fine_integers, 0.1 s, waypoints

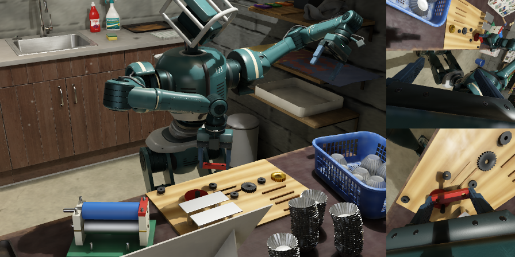R 364 -81 118, 0 0 -100, 54 84 0, 75. L 264 420 346, 10 -61 -79, -2 -79 61, 110. Base. Camera 1522 -715 851, -82 39 -42, 43 90 0
36429,-8102,11780,8870,30120,28,7548,26411,41960,34584,24788,150,1329,11000,0,0,0

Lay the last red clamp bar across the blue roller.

38080,-22175,13637,16041,27023,-88,6579,26474,41956,34564,24829,49,1271,11000,12,7,-6
